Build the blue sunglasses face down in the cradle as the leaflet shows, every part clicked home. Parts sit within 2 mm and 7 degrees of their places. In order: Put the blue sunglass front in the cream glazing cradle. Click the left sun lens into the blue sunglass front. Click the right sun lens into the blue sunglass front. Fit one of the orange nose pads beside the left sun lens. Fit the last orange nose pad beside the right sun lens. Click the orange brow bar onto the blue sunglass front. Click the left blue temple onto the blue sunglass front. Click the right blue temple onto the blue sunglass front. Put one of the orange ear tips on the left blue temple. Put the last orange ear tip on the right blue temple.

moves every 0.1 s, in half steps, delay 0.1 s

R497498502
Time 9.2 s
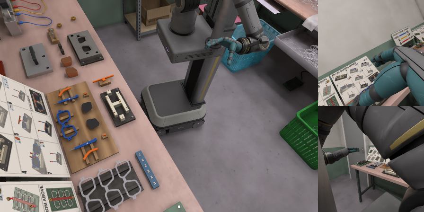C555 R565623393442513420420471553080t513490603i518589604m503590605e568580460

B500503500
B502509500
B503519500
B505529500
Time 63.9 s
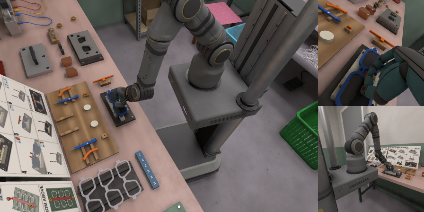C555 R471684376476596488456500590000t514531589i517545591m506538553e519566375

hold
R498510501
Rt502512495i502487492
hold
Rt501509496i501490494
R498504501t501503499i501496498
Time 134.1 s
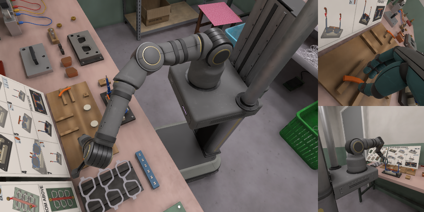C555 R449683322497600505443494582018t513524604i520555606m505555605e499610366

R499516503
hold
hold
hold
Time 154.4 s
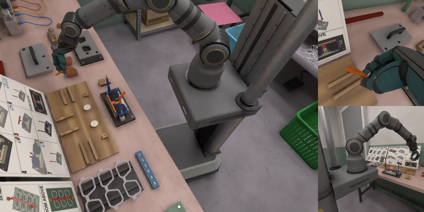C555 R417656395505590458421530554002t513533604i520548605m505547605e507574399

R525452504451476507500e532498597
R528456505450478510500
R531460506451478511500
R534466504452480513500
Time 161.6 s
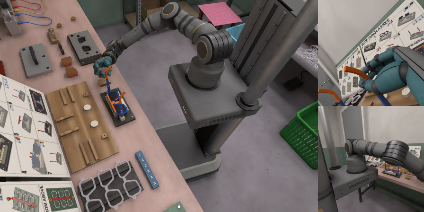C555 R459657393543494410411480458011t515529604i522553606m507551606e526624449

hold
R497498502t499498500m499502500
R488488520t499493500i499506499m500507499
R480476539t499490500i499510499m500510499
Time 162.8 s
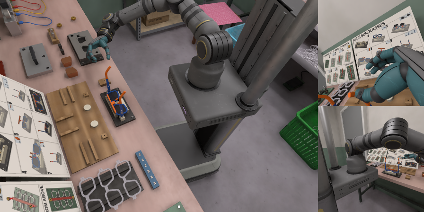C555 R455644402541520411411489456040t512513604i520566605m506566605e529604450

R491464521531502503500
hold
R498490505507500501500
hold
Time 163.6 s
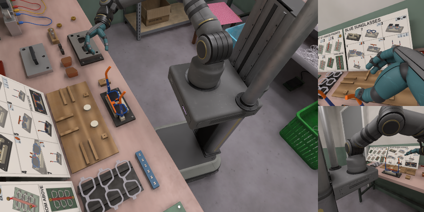C555 R453637406539542418410498457040t512513604i520566605m506566605e530592448

hold
hold
hold
hold
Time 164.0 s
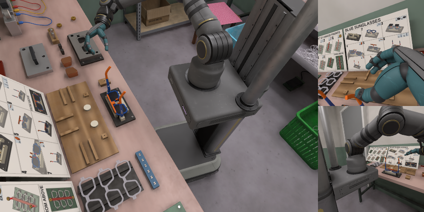C555 R453637406539542418410498457040t512513604i520566605m506566605e530592448

hold
hold
hold
hold
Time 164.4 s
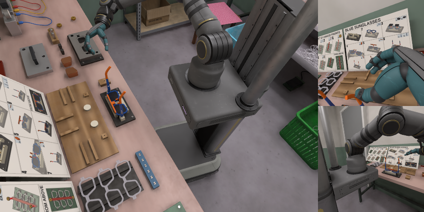C555 R453637406539542418410498457040t512513604i520566605m506566605e530592448

done
